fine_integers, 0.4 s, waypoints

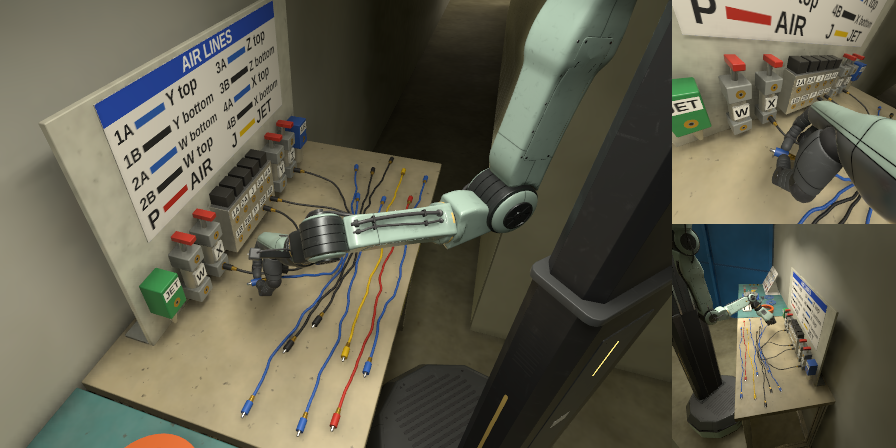R 277 460 87, 7 39 -92, 98 -21 -2, 0, tips 23 42 128, 26 67 130, 8 55 76, -14 51 68. Base. Camera -316 602 762, 66 -36 -66, -48 -88 0
27705,45982,8722,-22083,-17861,-4389,0,2266,4197,12802,2572,6730,12998,825,5460,7576,-1365,5144,6763,0,0,0

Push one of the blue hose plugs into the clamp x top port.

30003,44799,12002,-24933,-15002,-4579,24,2580,6269,11596,2855,4829,11700,827,5458,7586,-1368,5140,6772,17,0,4
